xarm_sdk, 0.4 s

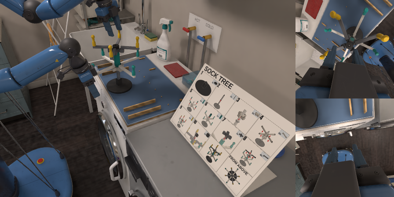R 464 -230 992, 26 0 -97, 0 -100 0, 44. L 636 -67 1177, 25 0 -97, -88 -42 -23, 46. Base. Camera 319 -1040 1570, 35 70 -62, 89 -45 0
right.set_servo_cartesian([464.1, -230.3, 991.8, -179.9, -15.2, 0.1])
right.set_gripper_position(395)
left.set_servo_cartesian([635.8, -67.5, 1176.6, -166.7, -6.0, -65.7])
left.set_gripper_position(414)
base.move(0.0, 0.0, 0.0)

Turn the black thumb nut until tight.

right.set_servo_cartesian([456.7, -230.0, 993.6, -179.9, -15.0, 0.1])
left.set_servo_cartesian([638.6, -67.2, 1184.3, -164.5, -7.0, -65.7])
base.move(0.0, 0.1, 0.0)
